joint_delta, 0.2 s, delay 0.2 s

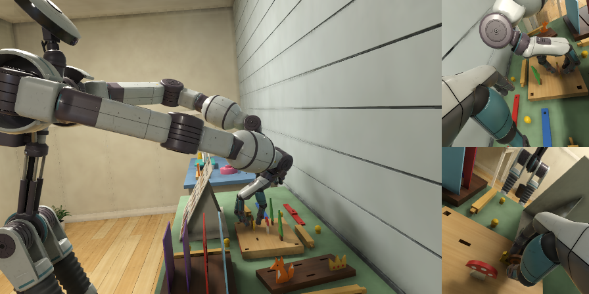R joints 85 -1 -97 38 109 -100 -137, 695 61 820, -2 -3 -100, -100 6 2, 22, tips 21 35 153, 30 77 155, 6 78 154. L joints 108 44 -120 75 137 -38 -61, 798 256 935, 0 0 -100, -43 90 0, 119, tips 21 14 152, 30 -130 154, 6 -130 154. Torso joints 534. Base. Camera 555 -1224 1252, 4 99 -11, 100 -5 -9

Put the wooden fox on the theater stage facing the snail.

R502503502507501499504504t500499500i500503500m500503500 Lt500500500i500500500m500500500 B500500500
